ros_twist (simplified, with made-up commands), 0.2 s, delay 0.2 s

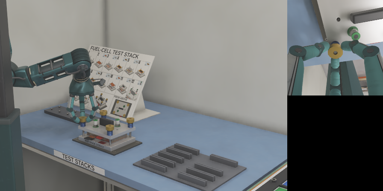R 171 -278 89, 0 -1 -100, -99 -17 0, 28, tips 0 -22 152, 19 11 153, -20 11 153. Base. Camera -1459 -525 641, 96 1 -27, 1 -100 0

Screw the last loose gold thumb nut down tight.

twist: {linear: {x: 0.000, y: 0.000, z: 0.000}, angular: {x: 0.00, y: 0.00, z: 0.00}}
gripper: {position: 0.008}
thumb: {thumb_x: 0.000, thumb_y: 0.052, thumb_z: -0.026}
index: {index_x: -0.075, index_y: -0.043, index_z: -0.044}
middle: {middle_x: 0.070, middle_y: -0.043, middle_z: -0.043}
cmd_vel: {linear: {x: 0.000, y: 0.000}, angular: {z: 0.00}}
